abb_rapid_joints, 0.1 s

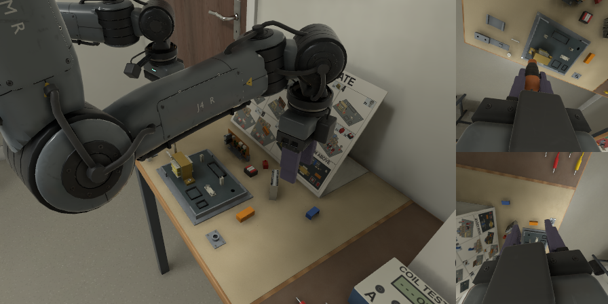R joints -2 8 -12 100 48 -100 36, 399 -270 233, 0 0 -100, -94 -33 0, 52. L joints -12 7 -32 106 4 -92 40, 307 80 204, 0 -1 -100, 21 -98 1, 28. Torso joints 783. Base. Camera 47 -577 630, 43 65 -63, 84 -55 0
T_ROB_R: MoveAbsJ [-2.2,7.7,-11.6,100.3,47.5,-99.8,35.7], vmax, fine, tool0;
T_ROB_R: g_MoveTo 51.7;
T_ROB_L: MoveAbsJ [-11.6,6.8,-31.5,105.8,4.5,-92.3,39.6], vmax, fine, tool0;
T_ROB_L: g_MoveTo 28.4;
Set_torso [782.6];
Set_base [0.0,0.0,0.0];

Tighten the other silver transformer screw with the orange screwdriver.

T_ROB_R: MoveAbsJ [-2.2,7.7,-11.7,100.4,47.5,-99.8,35.8], vmax, fine, tool0;
T_ROB_L: MoveAbsJ [-11.8,6.7,-29.4,105.5,-5.1,-91.9,25.1], vmax, fine, tool0;
T_ROB_L: g_MoveTo 0.0;
Set_base [0.0,0.1,0.0];
